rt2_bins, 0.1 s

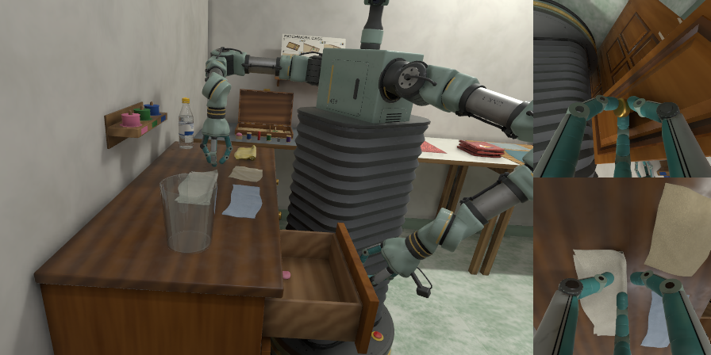R 459 -199 213, 0 -1 -100, -49 87 0, 28, tips 0 -22 147, 19 11 146, -19 11 147. L 272 347 55, 30 -54 -79, 82 56 -8, 16, tips 0 17 147, 13 -7 145, -15 -6 146. Base. Camera 874 801 565, -50 -79 -35, -86 51 7

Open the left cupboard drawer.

0 128 128 128 128 128 128 204 128 128 128 128 128 128 128 128 128 120 132 128 128 128 128 254 128 128 128 128 128 128 128 128 128 128 128 128
